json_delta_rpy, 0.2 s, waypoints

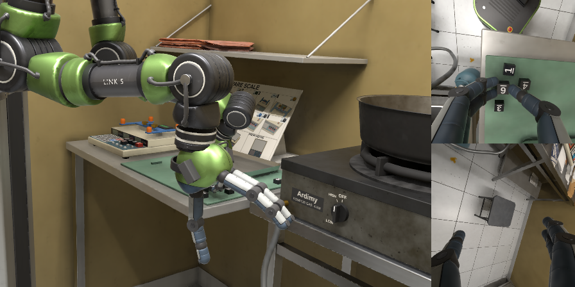R 334 -397 149, 48 -34 -81, 66 -47 59, 126, tips 0 -75 146, 12 74 147, -12 74 147. L 394 184 41, -3 6 -100, -50 86 6, 16, tips 0 17 145, 12 -16 146, -12 -16 146. Base. Camera 185 -1007 423, 17 96 -21, 99 -16 5

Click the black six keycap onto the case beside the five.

{"right": {"position": {"x": -0.5, "y": 0.2, "z": 0.3}, "rotation": {"roll": 0.0, "pitch": -0.1, "yaw": 0.0}, "thumb": {"thumb_x": 0.0, "thumb_y": 0.1, "thumb_z": 0.0}, "index": {"index_x": 0.0, "index_y": -0.1, "index_z": 0.1}, "middle": {"middle_x": 0.0, "middle_y": -0.1, "middle_z": 0.0}}, "left": {"position": {"x": -20.9, "y": 37.7, "z": 24.8}, "rotation": {"roll": -1.5, "pitch": -1.0, "yaw": -0.3}, "grip": 0.01, "thumb": {"thumb_x": 0.0, "thumb_y": -6.6, "thumb_z": -2.6}, "index": {"index_x": 0.0, "index_y": 5.9, "index_z": -2.0}, "middle": {"middle_x": 0.0, "middle_y": 5.8, "middle_z": -2.0}}, "base": {"forward": 0.0, "left": -0.2, "turn_left": 0.0}}
